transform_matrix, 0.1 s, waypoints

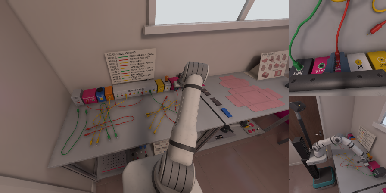R 696 -344 61, 35 0 -94, 2 100 1, 11. Base. Camera 3 132 727, 70 -16 -70, -22 -97 0
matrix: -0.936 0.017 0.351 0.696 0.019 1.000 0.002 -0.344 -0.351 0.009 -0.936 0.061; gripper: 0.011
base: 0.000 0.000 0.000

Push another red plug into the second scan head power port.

matrix: -0.934 0.004 0.358 0.711 0.005 1.000 0.004 -0.356 -0.358 0.005 -0.934 0.048; gripper: 0.000
